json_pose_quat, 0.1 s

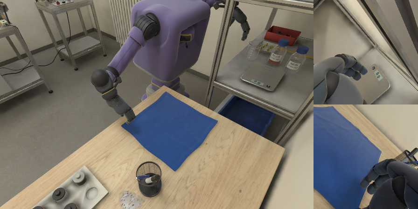R 304 -643 961, -2 1 -100, 100 -2 -2, 37, tips 17 14 106, 26 66 106, 7 66 106. L 469 -47 1176, 0 0 -100, -100 0 0, 83, tips 17 11 104, 26 -92 107, 7 -92 107. Camera 771 -931 1553, -49 52 -70, 74 67 -3
{"right": {"position": [0.304, -0.643, 0.961], "rotation": [0.009, -0.716, -0.698, 0.004], "gripper": 0.037, "thumb": [0.017, 0.014, 0.106], "index": [0.026, 0.066, 0.106], "middle": [0.007, 0.066, 0.106]}, "left": {"position": [0.469, -0.047, 1.176], "rotation": [0.000, 0.708, -0.707, -0.001], "gripper": 0.083, "thumb": [0.017, 0.011, 0.104], "index": [0.026, -0.092, 0.107], "middle": [0.007, -0.092, 0.107]}}

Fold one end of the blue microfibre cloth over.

{"right": {"position": [0.309, -0.644, 0.932], "rotation": [0.008, -0.716, -0.698, 0.000], "thumb": [0.016, 0.013, 0.106], "index": [0.026, 0.067, 0.107], "middle": [0.007, 0.067, 0.107]}}
